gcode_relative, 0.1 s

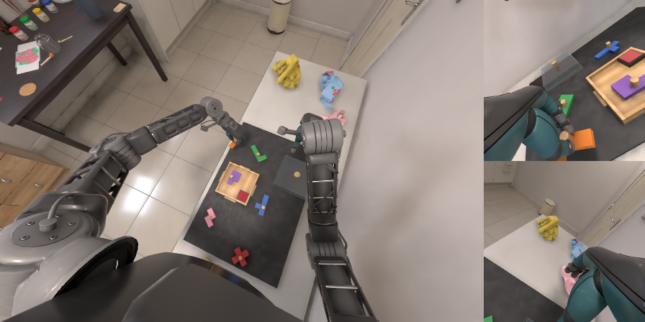R 527 -55 310, 0 0 -100, 100 0 0, 96, tips 15 -12 123, 21 106 124, 4 106 125, -13 107 122. L 506 190 95, 0 0 -100, -3 100 0, 7, tips 15 -33 124, 23 -55 125, 6 -55 126, -10 -42 60. Camera 207 21 824, 28 13 -95, 41 -91 0

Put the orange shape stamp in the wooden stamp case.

T2 G91 G1 X-5.0 Y-1.9 Z4.3 A0.4 B0.1 C4.0 S0.0
